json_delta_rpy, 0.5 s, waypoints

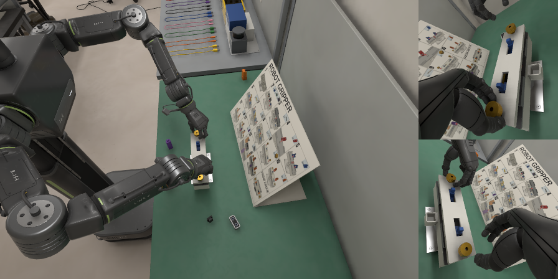R 561 -226 177, -1 0 -100, 72 69 0, 28, tips 13 19 104, 20 60 106, 6 59 105, -9 34 55, -18 33 50. L 558 -28 122, 0 0 -100, -68 73 0, 28, tips 15 -13 104, 21 -52 105, 6 -55 106, -8 -36 48, -18 -34 44. Base. Camera 614 -592 912, -2 56 -83, 100 -7 -7

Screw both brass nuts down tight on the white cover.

{"right": {"position": {"x": -0.1, "y": 0.0, "z": -0.1}, "thumb": {"thumb_x": 0.2, "thumb_y": 0.2, "thumb_z": 0.0}, "index": {"index_x": 0.0, "index_y": 0.1, "index_z": 0.0}, "middle": {"middle_x": 0.0, "middle_y": 0.0, "middle_z": 0.7}, "ring": {"ring_x": 0.0, "ring_y": -0.1, "ring_z": -0.6}, "little": {"little_x": 0.2, "little_y": 0.0, "little_z": -0.4}}, "left": {"position": {"x": -6.6, "y": 5.1, "z": -0.4}, "rotation": {"roll": 0.2, "pitch": 0.1, "yaw": 14.5}, "grip": 0.36, "thumb": {"thumb_x": -2.5, "thumb_y": -5.2, "thumb_z": 0.1}, "index": {"index_x": -1.0, "index_y": -8.3, "index_z": 0.9}, "middle": {"middle_x": -0.5, "middle_y": -4.0, "middle_z": 0.0}, "ring": {"ring_x": 0.1, "ring_y": 1.7, "ring_z": 6.8}, "little": {"little_x": 1.0, "little_y": 1.3, "little_z": 5.8}}, "base": {"forward": -0.2, "left": 0.0, "turn_left": 0.0}}
